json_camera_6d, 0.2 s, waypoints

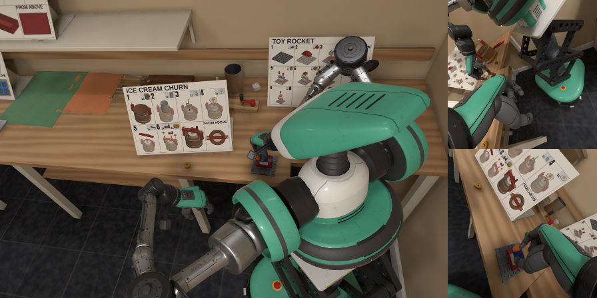R 137 23 1194, 12 59 79, -50 -65 57, 12, tips 15 28 125, 15 66 125, 6 43 74, -10 41 66, -21 40 59. L -78 217 1051, 12 59 80, -96 28 -6, 29, tips 15 -16 124, 15 -77 125, 6 -43 74, -10 -40 66, -22 -39 59. Base. Camera 1076, -12 -59 -79
{"right": {"position": [0.137, 0.023, 1.194], "rotation": [-0.855, 0.469, -0.219, -0.503, -0.653, 0.566], "gripper": 0.012, "thumb": [0.015, 0.028, 0.125], "index": [0.015, 0.066, 0.125], "middle": [0.006, 0.043, 0.074], "ring": [-0.010, 0.041, 0.066], "little": [-0.021, 0.040, 0.059]}, "left": {"position": [-0.078, 0.217, 1.051], "rotation": [0.254, 0.757, -0.602, -0.959, 0.277, -0.056], "gripper": 0.029, "thumb": [0.015, -0.016, 0.124], "index": [0.015, -0.077, 0.125], "middle": [0.006, -0.043, 0.074], "ring": [-0.010, -0.040, 0.066], "little": [-0.022, -0.039, 0.059]}, "base": [0.000, 0.000, 0.000]}

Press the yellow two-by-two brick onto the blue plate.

{"right": {"position": [0.136, 0.023, 1.194], "rotation": [-0.855, 0.472, -0.215, -0.503, -0.653, 0.567], "gripper": 0.012, "thumb": [0.015, 0.027, 0.125], "index": [0.015, 0.066, 0.126], "middle": [0.006, 0.043, 0.074], "ring": [-0.010, 0.041, 0.065], "little": [-0.021, 0.040, 0.059]}, "left": {"position": [-0.078, 0.217, 1.051], "rotation": [0.254, 0.757, -0.602, -0.959, 0.277, -0.056], "gripper": 0.030, "thumb": [0.015, -0.016, 0.124], "index": [0.015, -0.077, 0.125], "middle": [0.006, -0.044, 0.073], "ring": [-0.010, -0.041, 0.065], "little": [-0.021, -0.039, 0.059]}, "base": [0.000, 0.000, 0.001]}
